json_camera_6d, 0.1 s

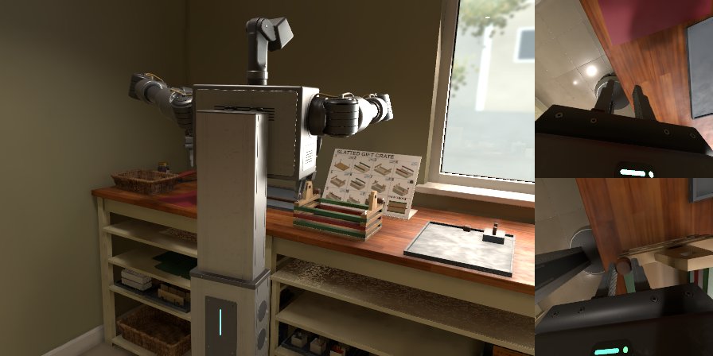R 123 65 1658, -20 93 30, 53 -15 83, 26. L -318 -65 1874, -3 98 19, 92 -5 38, 33. Base. Camera 515, 3 -98 -19
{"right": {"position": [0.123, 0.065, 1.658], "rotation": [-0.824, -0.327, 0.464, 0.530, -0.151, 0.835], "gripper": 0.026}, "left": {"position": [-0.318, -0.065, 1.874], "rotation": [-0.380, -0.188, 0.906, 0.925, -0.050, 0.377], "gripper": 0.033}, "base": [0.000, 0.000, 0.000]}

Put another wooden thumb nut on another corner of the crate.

{"right": {"position": [0.123, 0.073, 1.660], "rotation": [-0.824, -0.326, 0.464, 0.530, -0.151, 0.835], "gripper": 0.000}, "left": {"position": [-0.318, -0.065, 1.874], "rotation": [-0.380, -0.188, 0.906, 0.925, -0.050, 0.377], "gripper": 0.033}, "base": [0.000, 0.000, 0.000]}
